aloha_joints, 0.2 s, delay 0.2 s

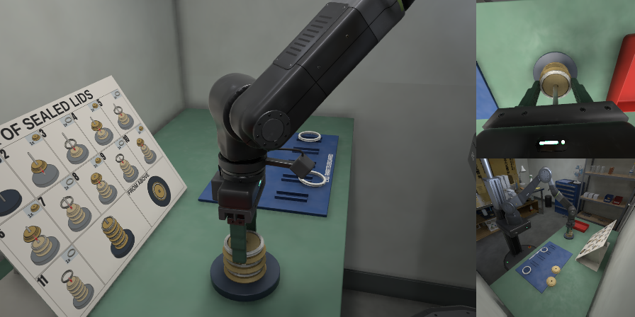R joints -40 59 71 0 49 35, 554 326 835, 1 1 -100, -9 100 1, 62. Torso joints 490. Base. Camera 386 800 1226, 31 -84 -44, -94 -33 -4
[-0.694, 1.034, 1.248, 0.002, 0.848, 0.603, 0.56, 0.490, 0.000, 0.000, 0.000]

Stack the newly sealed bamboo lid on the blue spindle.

[-0.698, 1.040, 1.247, 0.000, 0.844, 0.608, 0.69, 0.490, 0.000, 0.000, 0.000]
